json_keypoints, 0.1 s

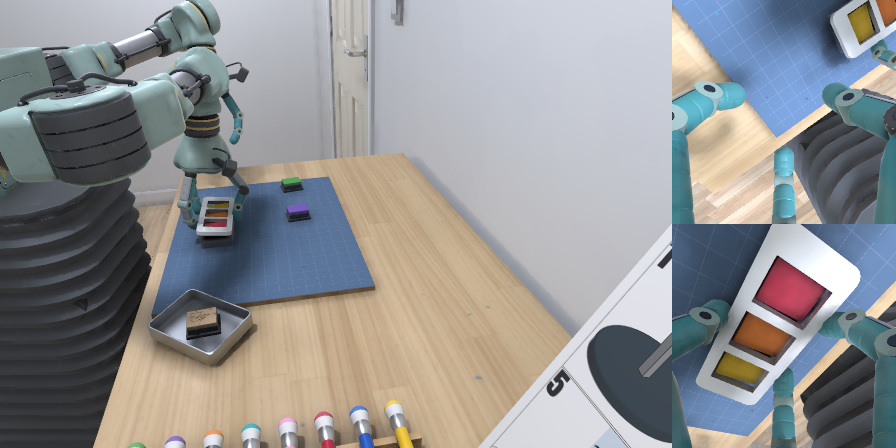R 408 -20 45, -10 -3 -99, -97 -21 10, 64, tips 0 -51 146, 30 18 146, -30 17 145. L 388 168 126, 10 -33 -94, 17 -92 34, 65, tips 0 40 147, 35 -20 146, -35 -20 147. Base. Camera 668 -758 412, -3 88 -47, 100 2 -3
{"right": {"points": [420.2, -16.8, 164.6, 449.2, -11.3, 40.9, 367.5, -29.3, 49.6], "thumb": [0.0, -51.0, 146.4], "index": [29.7, 18.4, 145.7], "middle": [-30.0, 16.6, 145.2]}, "left": {"points": [376.2, 207.9, 238.3, 395.2, 128.8, 140.4, 380.3, 207.5, 111.0], "thumb": [0.0, 40.5, 146.7], "index": [35.3, -20.5, 146.4], "middle": [-35.3, -20.4, 146.7]}, "base": [0.0, 0.0, 0.000]}

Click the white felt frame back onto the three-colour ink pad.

{"right": {"points": [410.6, -19.2, 161.8, 440.3, -13.4, 40.7, 372.8, -28.4, 43.2], "thumb": [0.0, -32.7, 143.6], "index": [26.0, 5.2, 142.9], "middle": [-30.5, 7.8, 144.0]}, "left": {"points": [376.4, 207.8, 238.1, 395.3, 128.6, 140.2, 380.4, 207.4, 110.8], "thumb": [0.0, 40.6, 146.7], "index": [35.4, -20.4, 146.4], "middle": [-35.2, -20.7, 146.5]}, "base": [0.0, -0.1, 0.000]}
